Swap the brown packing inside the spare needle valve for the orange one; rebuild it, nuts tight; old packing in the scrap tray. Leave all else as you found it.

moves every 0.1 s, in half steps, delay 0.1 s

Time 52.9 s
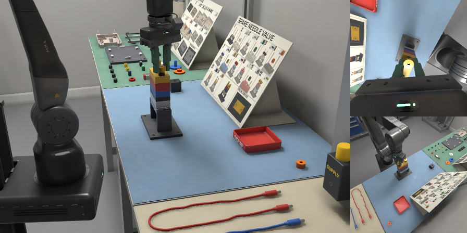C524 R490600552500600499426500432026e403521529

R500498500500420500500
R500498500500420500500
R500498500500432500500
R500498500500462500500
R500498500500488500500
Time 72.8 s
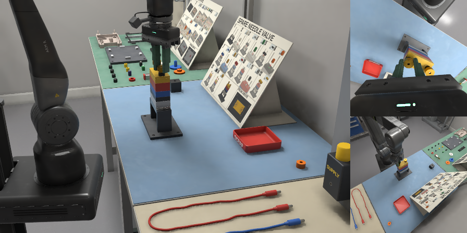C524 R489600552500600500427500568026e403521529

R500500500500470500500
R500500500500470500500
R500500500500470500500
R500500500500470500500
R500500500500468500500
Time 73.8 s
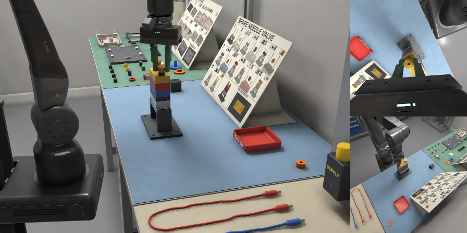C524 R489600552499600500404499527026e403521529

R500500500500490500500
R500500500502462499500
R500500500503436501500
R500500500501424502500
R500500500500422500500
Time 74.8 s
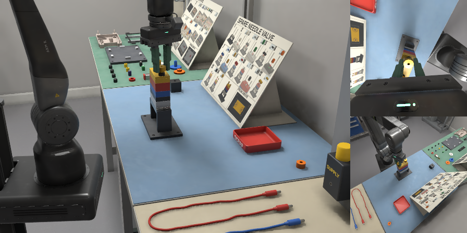C524 R490600552499600499425499434026e403521529

R500500500503422501500
R500500500502424499500
R500500500500432500500
R500500500500462500500
R500500500500488500500
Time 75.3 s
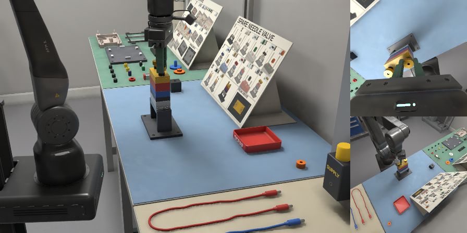C524 R490600552499600500485499401026e403521529

hold
hold
hold
hold
R500498500
hold
R500500500
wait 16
R500500500500500500515
hold
hold
hold
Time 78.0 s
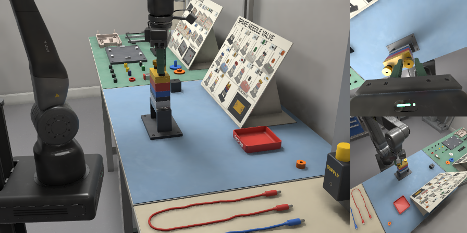C524 R490600553499600499490499400041e403521529

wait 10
R500500500500508500500
R500500500500530500500
R500500500500552500500
R499500498500562500500
R499500498500562500500
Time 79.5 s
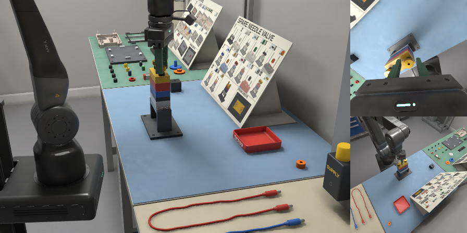C524 R490600553499600500470499405041e403521529

R500498500500560500500
R498498501498562501500
R498500501498562501500
R500500500500562500500
R500500500500562500500
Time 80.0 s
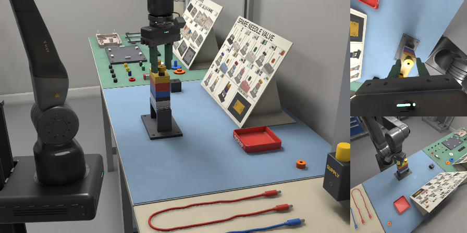C524 R489600552499600500422499437041e403521529

R500500500500560500500
R500500500498560501500
R500500500498562501500
R500500500500562500500
R499500498500562500500
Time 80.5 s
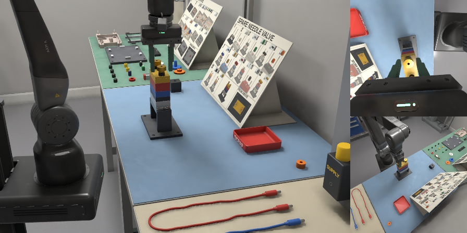C524 R489600553498600500400498490041e403521529

R499500498500562500500
R500500500500560500500
R500500500500560500500
R500498500498562501500
R500498500498562501500
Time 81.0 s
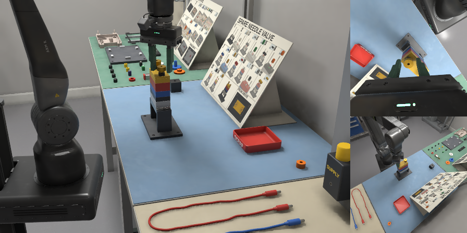C524 R489600552499600501411499546041e403521529

R500500500500562500500
R500500500499562498500
R500500500500560500500
R500500500500560500500
R500500500500562500500
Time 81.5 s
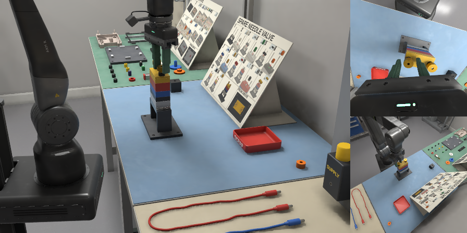C524 R489600553499600500452499587041e403521529

R500500500500562500500
R500500500500562500500
R500500500498554501500
R500500500500530500500
hold
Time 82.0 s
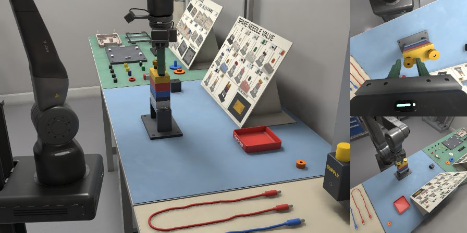C524 R489600553499600500506500600041e403521529

R499500498500500500500
hold
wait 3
R500498500500500500496
hold
R500500500
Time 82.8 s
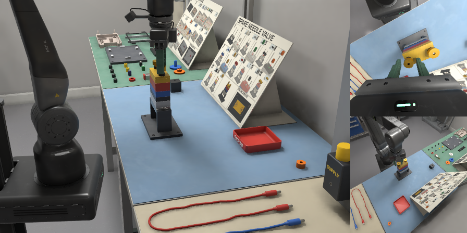C524 R489600553499600500510500600041e403521529

hold
R500500500500500500496
hold
R500500500500500500496
hold
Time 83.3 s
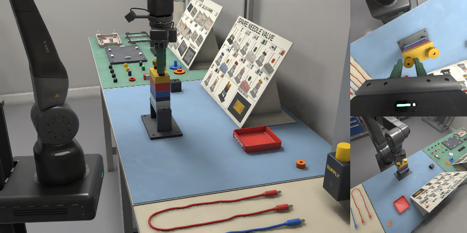C524 R489600553499600500510500600029e403521529

R499500498500500500496
hold
R500500500500500500496
hold
R500500500500500500496
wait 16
R500500500500490500500
R500500500500460500500
R500500500500434500500
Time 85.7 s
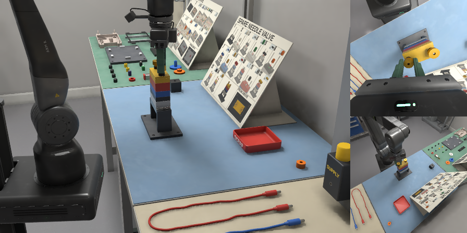C524 R489600553499600500507500600026e403521529

R500500500502422499500
R500500500502420499500
R500500500500420500500
R500500500501420502500
R500500500501422502500
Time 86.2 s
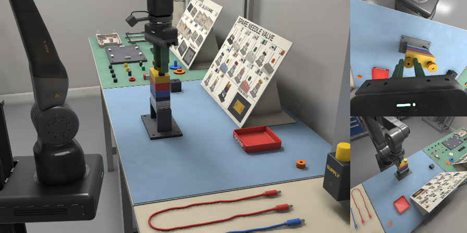C524 R489600552499600500441500581026e403521529

R500500500500422500500
R500500500502420499500
R500500500502420499500
R500500500500420500500
R500500500500420500500
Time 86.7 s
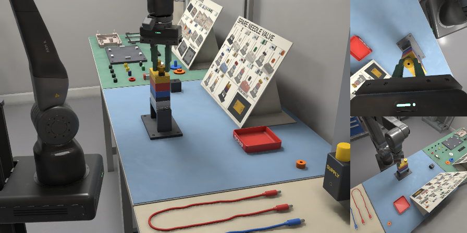C524 R489600552499600500402499520026e403521529

R500500500500420500500
R500500500501420502500
R500500500501422502500
R500500500500422500500
R500500500502420499500
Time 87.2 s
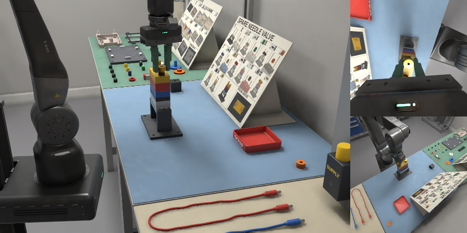C524 R489600552499600500415499448026e403521529

R500500500502420499500
R500500500500420500500
R500500500500420500500
R500500500502430499500
R500500500500460500500
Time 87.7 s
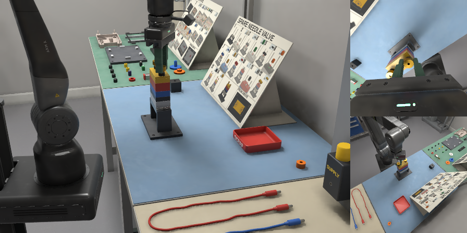C524 R490600552499600499473499404026e403521529

hold
hold
R500500500500500500500
hold
R500498500
hold
hold
R500500500
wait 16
R500500500500500500515
hold
hold
hold
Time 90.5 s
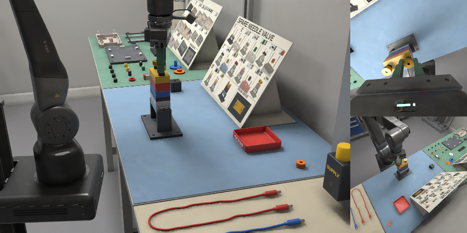C524 R490600553499600499491499400030e403521529

hold
hold
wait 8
R500500500500514500500
R500500500500538500500
R500500500500556500500
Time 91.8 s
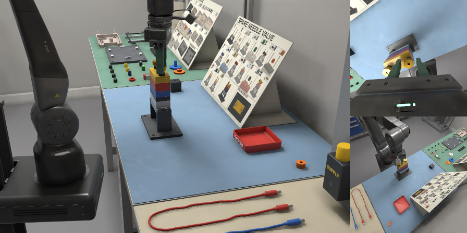C524 R490600553499600499483499402041e403521529

R499500498500562500500
R499500498500562500500
R500498500498562501500
R500498500498562501500
R500500500500560500500
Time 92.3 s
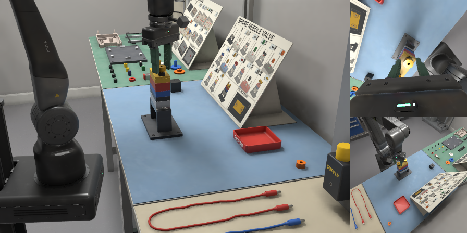C524 R490599552499600499432498427041e403521529

R499500498500560500500
R500500500500562500500
R500500500500562500500
R498500501500562500500
R498500501498562501500
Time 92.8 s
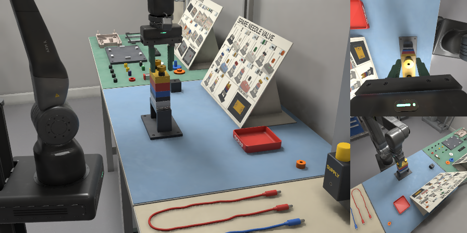C524 R489600552498600500403499476041e403521529

R500500500498560501500
R502500499500560500500
R500500500500562500500
R500498500500562500500
R500498500500562500500
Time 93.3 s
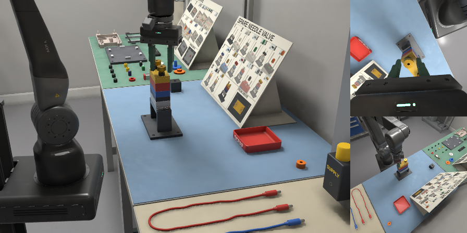C524 R489600552498600500406498534041e403521529

R500500500498562501500
R500500500498560501500
R500500500500560500500
R500500500499562498500
R500500500500562500500
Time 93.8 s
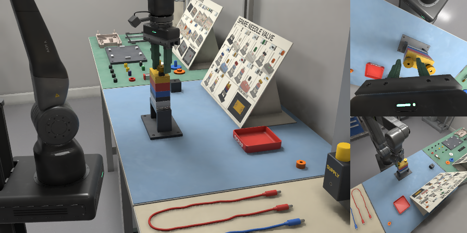C524 R489600553498600501440499580041e403521529

R500500500500562500500
R500500500500562500500
R500500500500560500500
R500500500500560500500
R500500500500548500500
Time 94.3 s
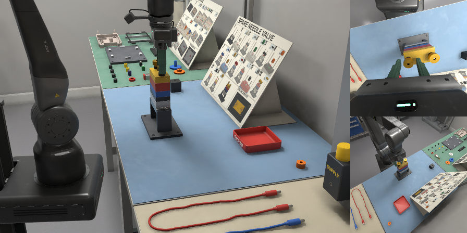C524 R489600553499600501493499600041e403521529

R499500498500524500500
hold
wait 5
R500498500500500500496
hold
hold
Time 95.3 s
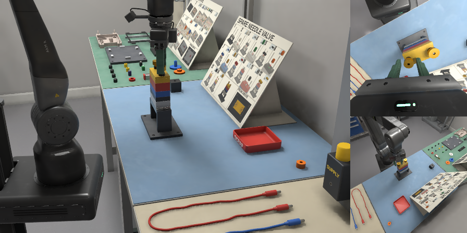C524 R489600553499600501510499600041e403521529

hold
R500500500500500500496
R500500500500500500496
R500500500500500500496
R500500500500500500496
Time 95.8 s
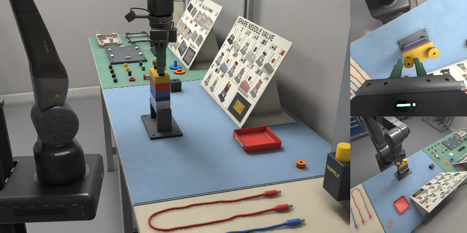C524 R489599553499600501510499600033e403521529

R500500500500500500496
R500500500500500500496
R500500500500500500496
hold
R500500500500500500496
hold
R500500500500500500505
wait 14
R500500500500482500500
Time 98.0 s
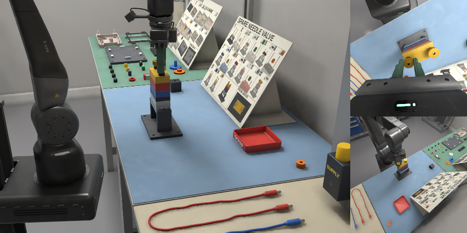C524 R489600553499600501510499600026e403521529

R500500500500450500500
R500500500500428500500
R500500500500420500500
R500500500500420500500
R500500500500422500500
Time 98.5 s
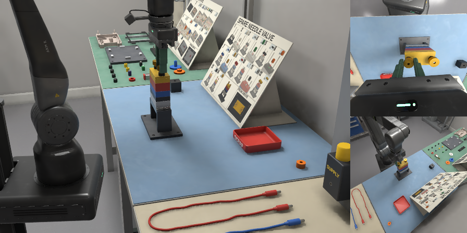C524 R489600553499600500463499593026e403521529

R500500500500422500500
R500500500502420499500
R500500500503420501500
R500500500501420502500
R500500500500420500500
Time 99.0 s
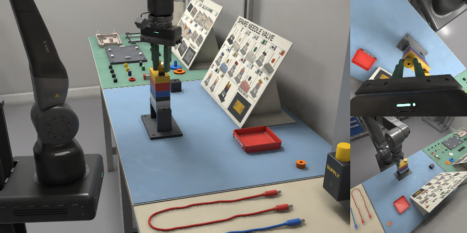C524 R489599552499600500410499544026e403521529

R500500500500420500500
R500500500500420500500
R500500500502422499500
R500500500501422502500
R500500500501420502500
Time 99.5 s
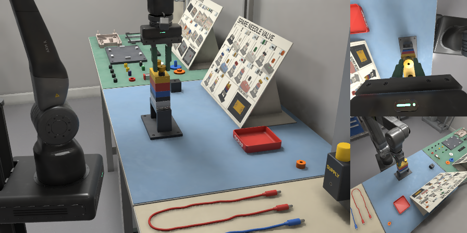C524 R489599552499600499404499471026e403521529

R500500500500420500500
R500500500502420499500
R500500500502420499500
R500500500500420500500
R500500500500422500500
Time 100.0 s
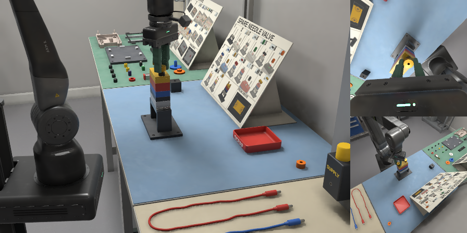C524 R490599552499600499450499413026e403521529

R500500500500440500500
R500500500500470500500
hold
hold
hold
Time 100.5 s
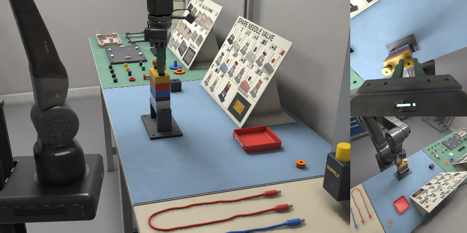C524 R490599552500600499490499400026e403521529

hold
R500498500
hold
R500500500
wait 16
R500500500500500500515
hold
hold
hold
hold
hold
hold
hold
hold
hold
hold
hold
hold
hold
R500500500500506500500
R500500500500528500500
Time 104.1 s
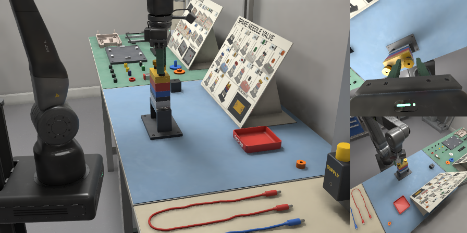C524 R490599553500600499490499400041e403521529

R500500500500550500500
R499500498500560500500
R499500498500562500500
R499498498500562500500
R500498500498562501500
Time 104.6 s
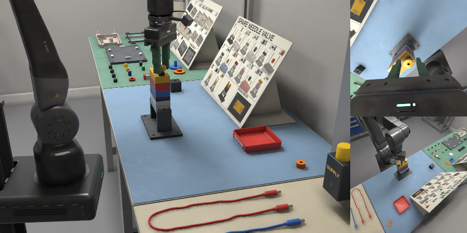C524 R490600552499600499450499414041e403521529

R500500500498562501500
R500500500500560500500
R500500500500560500500
R500500500500562500500
R501500502500562500500
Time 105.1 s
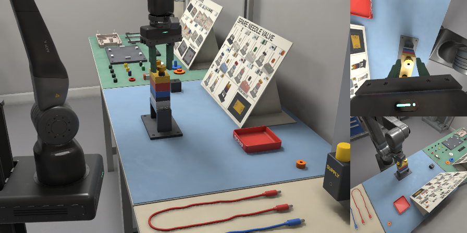C524 R489599552498600499411498455041e403521529

R498500501500562500500
R498500501498562501500
R500498500498562501500
R500500500500560500500
R500500500500560500500
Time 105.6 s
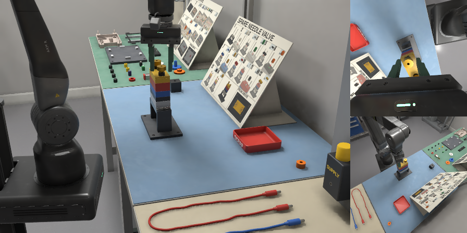C524 R489599553498600499401498513041e404521529

R499500498500562500500
R500500500500562500500
R500500500500562500500
R500498500498560501500
R500498500498560501500
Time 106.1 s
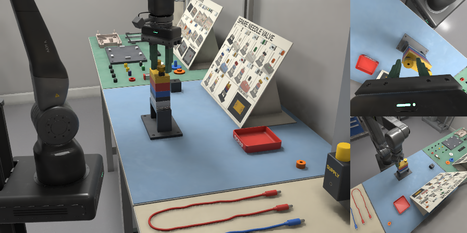C524 R489600553498600501424498565041e403521529

R500500500499562498500
R500500500499562498500
R499500498500562500500
R500500500500562500500
R500500500500562500500
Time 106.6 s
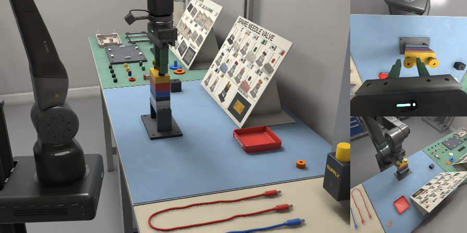C524 R489599553499600501472499596041e403521529

R500500500500554500500
R500500500500532500500
hold
hold
R501500497500500500500
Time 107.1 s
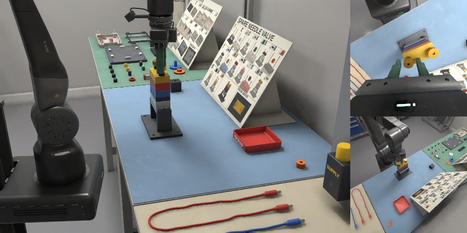C524 R489599553499600501510499600041e403521529

hold
hold
hold
R500500500500500500496
hold
hold
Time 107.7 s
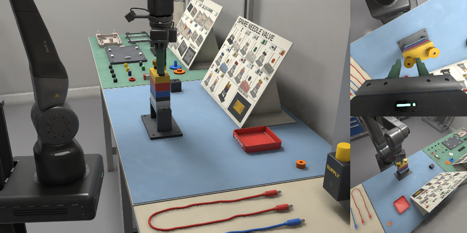C524 R489599552499600501510499600040e403521529

R500500500500500500496
hold
R500500500500500500496
hold
R500498500500500500496
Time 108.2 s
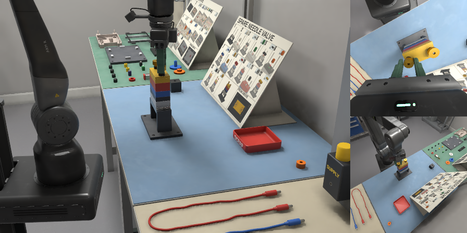C524 R489600553499600501510499600029e403521529

hold
R500498500500500500496
hold
R500498500500500500496
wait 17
R500498500500492500500
R500498500500464500500
R500498500500434500500
R500498500500422500500
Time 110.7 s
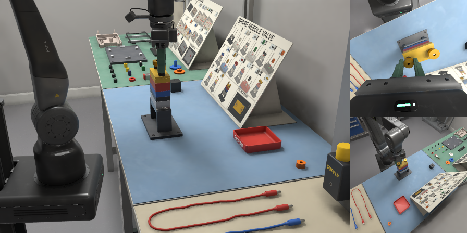C524 R489600553499600501498499600026e403521529

R500498500501420502500
R500498500501420502500
R500498500502422499500
R500498500502422499500
R498498501502420499500
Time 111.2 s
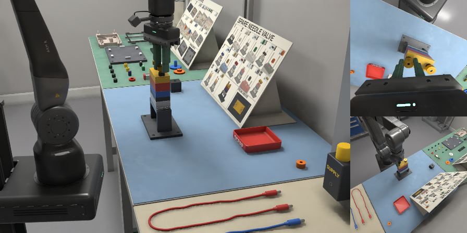C524 R489600553498600500431499573026e403521529

R498498501500420500500
R497498499501420502500
R499498498501420502500
R499498498500420500500
R499498498500422500500
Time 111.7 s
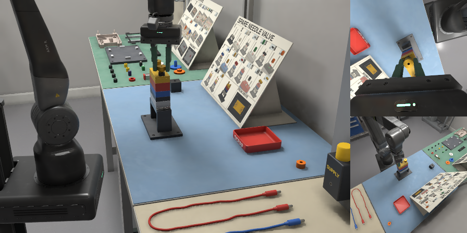C524 R489599553498600499400498506026e403521529

R499498498501422502500
R499498498501420502500
R499498498500420500500
R499498498500420500500
R499498498500420500500
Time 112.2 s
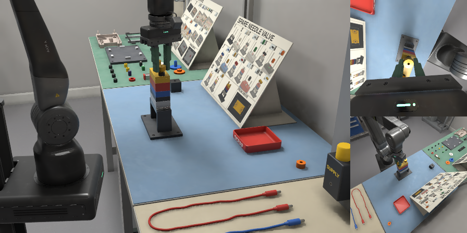C524 R489599553499600499423498437026e403521529

R500498500500422500500
R500498500501422502500
R500498500503428501500
R500498500502456499500
hold
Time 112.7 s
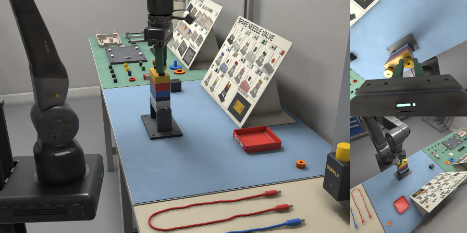C524 R489599553499600499484499401026e403521529

R500500500500498500500
hold
hold
hold
R500498500
hold
R500496500
R500500500
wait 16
R500500500500500500515
hold
hold
hold
hold
